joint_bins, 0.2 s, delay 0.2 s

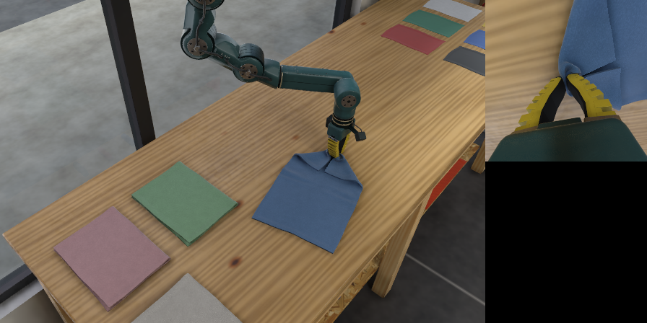R joints -42 -12 59 37 0 -84 42, 334 215 20, 0 0 -100, 0 -100 0, 3. Torso joints 496. Base. Camera 843 -768 1026, -49 52 -70, 73 68 -1

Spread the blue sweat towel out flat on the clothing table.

128 129 128 128 128 128 128 8 128 128 134 128
